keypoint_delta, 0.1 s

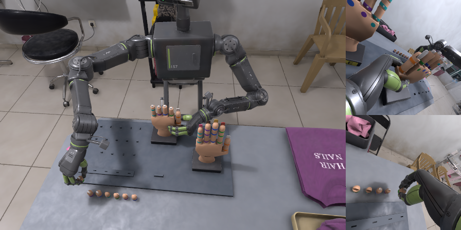R -372 766 371, -4 100 -6, -51 -7 -86, 9, tips 15 36 123, 22 58 124, 5 61 125, -10 44 56, -22 42 51. L -36 768 619, -98 15 11, 11 1 99, 22, tips 15 -29 124, 24 -66 125, 6 -66 125, -11 -43 56, -22 -41 51. Base. Camera 871, -3 75 66, 100 4 0

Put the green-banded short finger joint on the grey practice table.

R480542484496499490504500506t502525489i498488495m500485493r500500500l500500500 L499503500499501486503502516t500471489i498518494m499515494r500500500l500500500 B500500500
